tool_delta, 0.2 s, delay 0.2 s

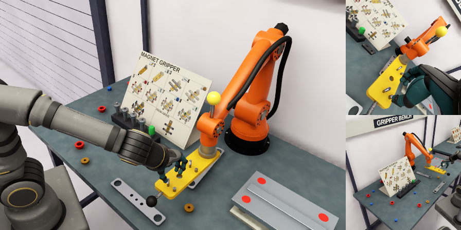R 4 584 510, 6 100 1, 72 -5 69, 35, tips 13 16 104, 18 63 105, 4 63 105. Base. Camera 782, 1 60 80, 100 -1 0

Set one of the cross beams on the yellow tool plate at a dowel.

R528507489504501531525t500487500i500512500m500512500 B500500500
